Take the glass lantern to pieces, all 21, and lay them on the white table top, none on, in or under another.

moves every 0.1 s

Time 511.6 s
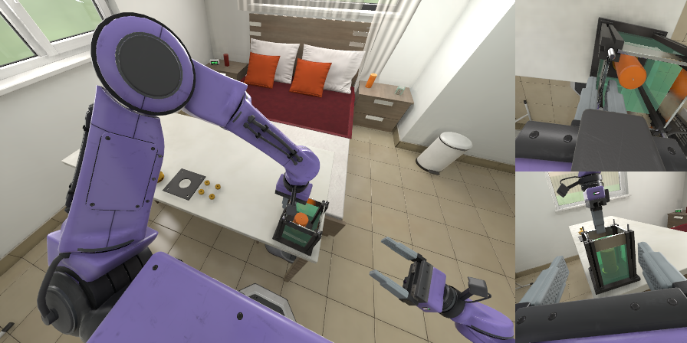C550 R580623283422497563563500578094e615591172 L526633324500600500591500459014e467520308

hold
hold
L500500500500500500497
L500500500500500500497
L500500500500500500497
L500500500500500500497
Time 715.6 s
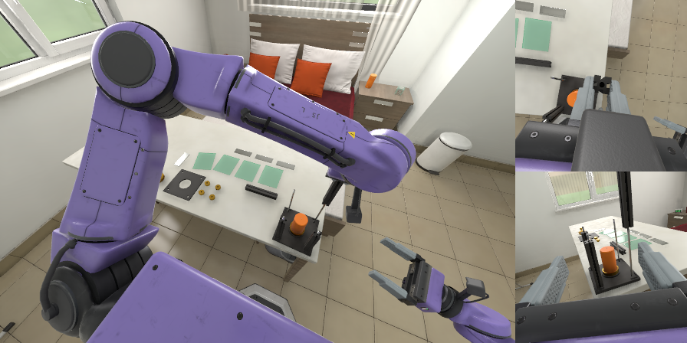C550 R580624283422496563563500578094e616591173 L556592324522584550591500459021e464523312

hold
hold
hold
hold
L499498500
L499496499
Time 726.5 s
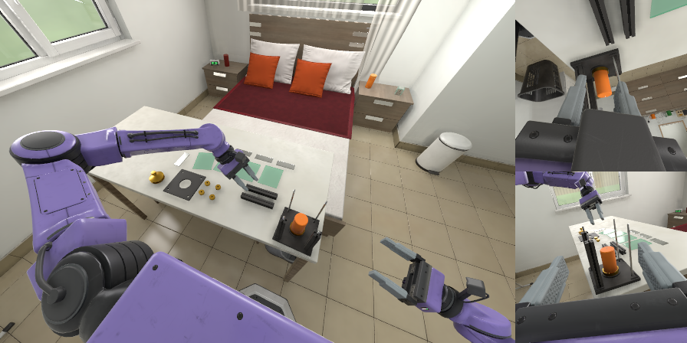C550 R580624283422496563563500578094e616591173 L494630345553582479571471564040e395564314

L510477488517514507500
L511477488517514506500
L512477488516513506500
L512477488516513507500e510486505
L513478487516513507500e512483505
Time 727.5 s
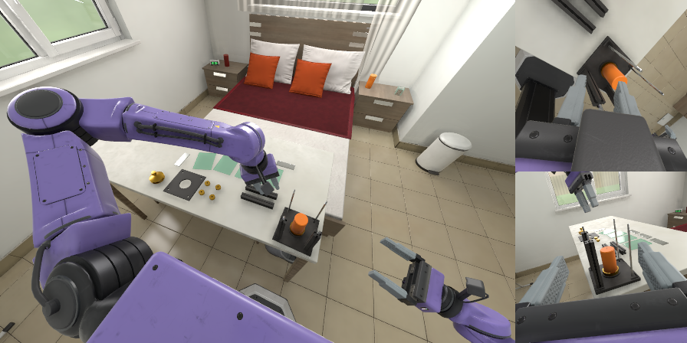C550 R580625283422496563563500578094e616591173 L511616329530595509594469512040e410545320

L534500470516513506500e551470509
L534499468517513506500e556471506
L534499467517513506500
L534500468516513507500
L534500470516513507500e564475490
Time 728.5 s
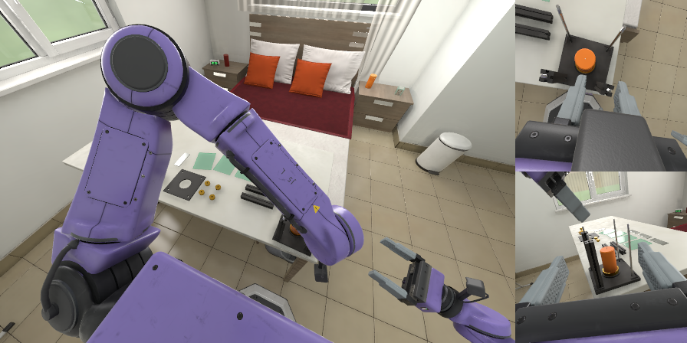C550 R580624283422496563563500578094e616591173 L542617302521586547593497463040e467524312

L516536484507506503500e545512486
L506537494503503501500
L500528499
L498515500
L499506500
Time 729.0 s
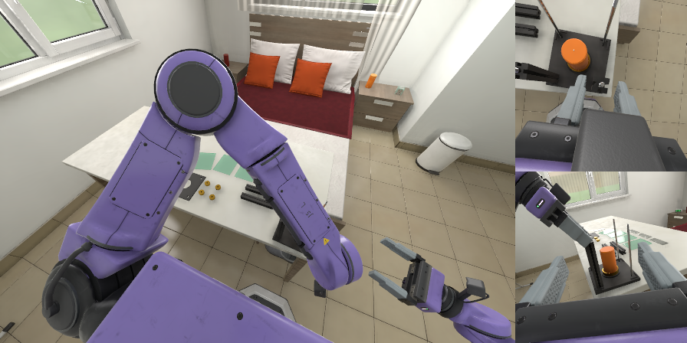C550 R580624283422497563563500578094e616591173 L545629299522584550591501459040e481528307

hold
hold
hold
L500501500
L500503500499500500497
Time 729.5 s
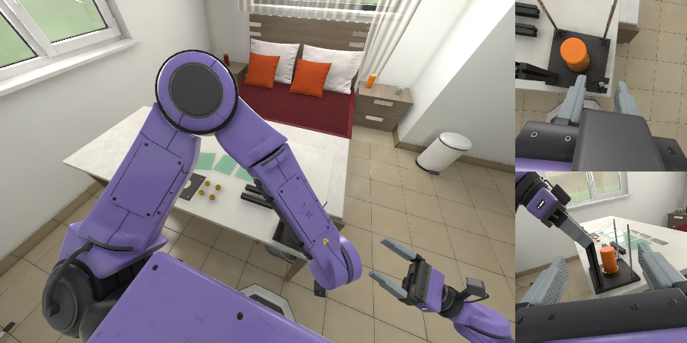C550 R580624283422497563563500578094e616591173 L545630299522584550591500459040e481529308

L499506500
L499509500
L499511501
L500511501
L501508501500501499500
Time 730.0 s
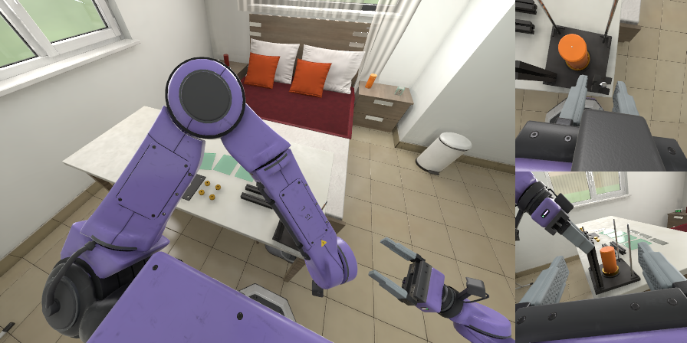C550 R580624283422497563563500578094e616591173 L545634299522584549591500459037e483530308

L500505500500501499497
hold
L499501500
hold
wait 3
L499502499500499501494
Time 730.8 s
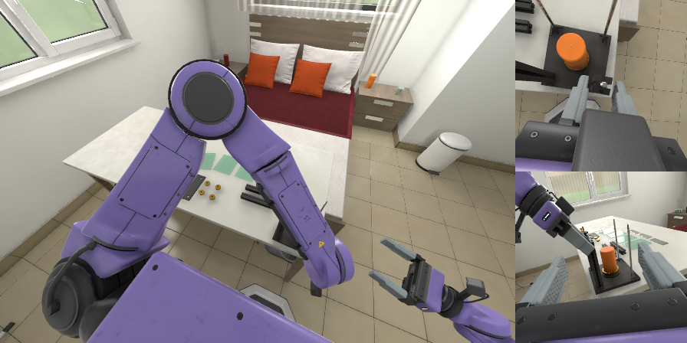C550 R580624283422496563563500578094e616591173 L545635299523584549591499458034e483531308

L499503499e503503501
Le503503501
hold
hold
hold
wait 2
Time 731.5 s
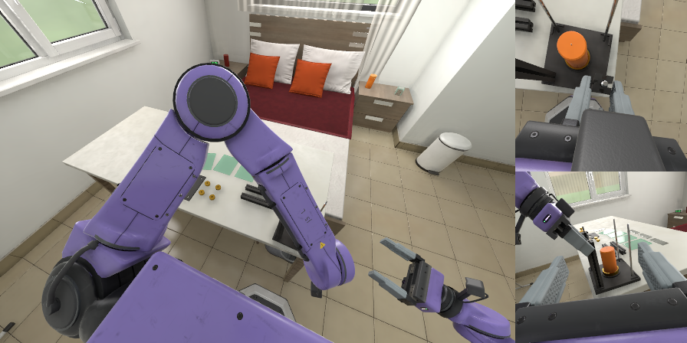C550 R580625283422496563563500578094e616591173 L545636299522584549591500459028e484532308

L500500499500500500471
hold
hold
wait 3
L500499500
L500498500
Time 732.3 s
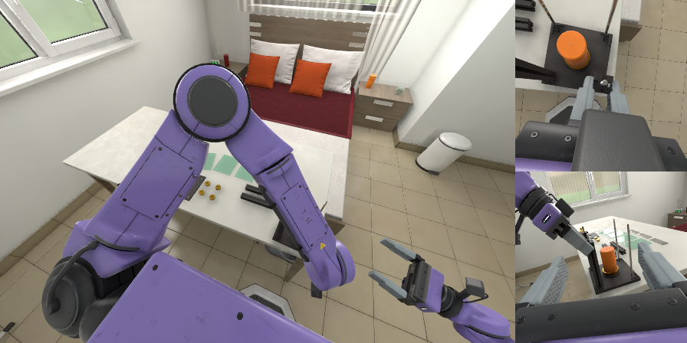C550 R580625283422497563563500578094e616591173 L545636299522584549591500459021e484532308

L500496500
L499494500
L499492500
L499492500
L500492500
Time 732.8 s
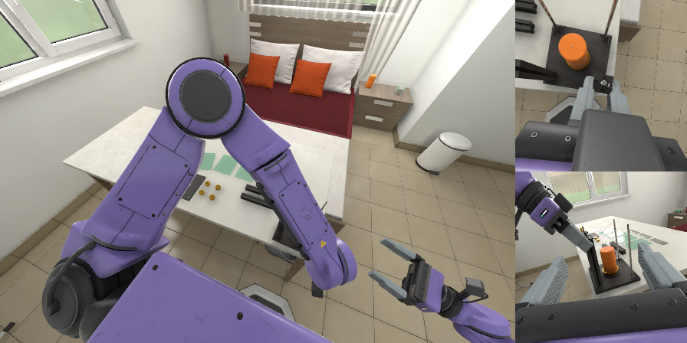C550 R580625283422496563563500578094e616591173 L544633299522584549591500459021e483531308

L500492499
L500492499
L500493499
L500493499
L499493499e496499502
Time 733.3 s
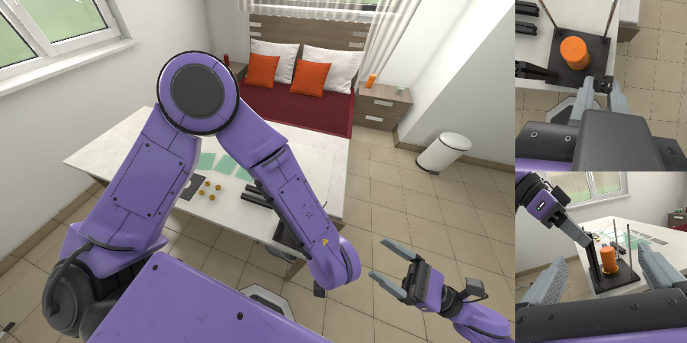C550 R580625283422497563563500578094e616591173 L545631298522584549591500459021e481529308

L499493500
L499493500
L499493500
L499492500
L499493500
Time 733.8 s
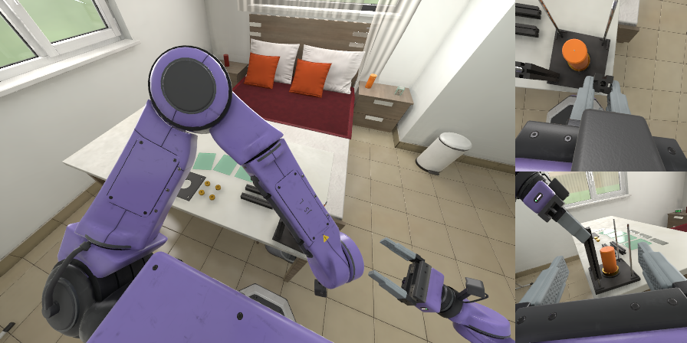C550 R580625283422496563563500578094e616591173 L544627299522584549591500459021e479528308

L499493501
L500493501501500500500
L500493500
L500493500
L500493500
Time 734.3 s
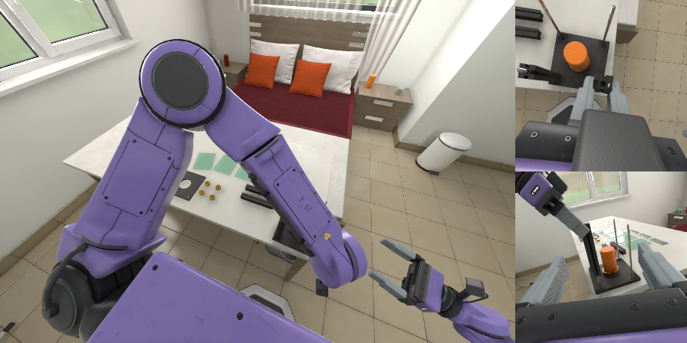C550 R580625283422496563563500578094e616591173 L545624299522584550591500459021e478526308

L500493500
L500492500
L500492500
L499493499
hold
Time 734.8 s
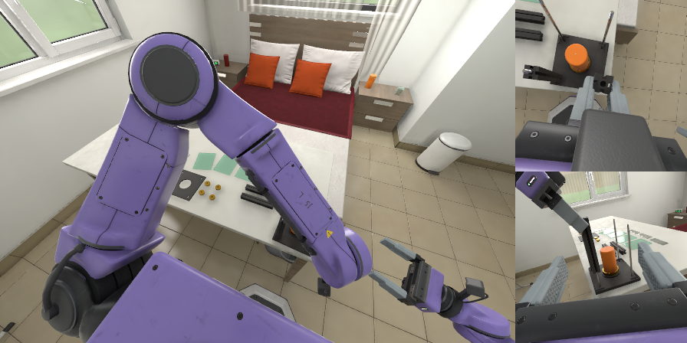C550 R580625283422496563563500578094e616591173 L545621299522584550591500459021e476525307

L499498500
hold
L499499500
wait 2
L500499500
L500497500
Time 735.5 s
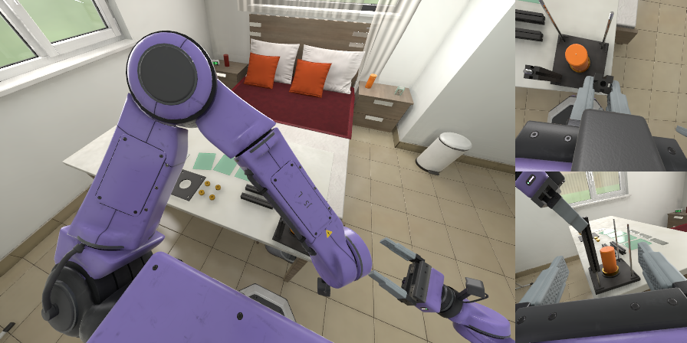C550 R580625283422496563563500578094e616591173 L544621299522584550591500459021e476524307

L500495500e498501502
L500494500
L500494500
L500494500
L499493499
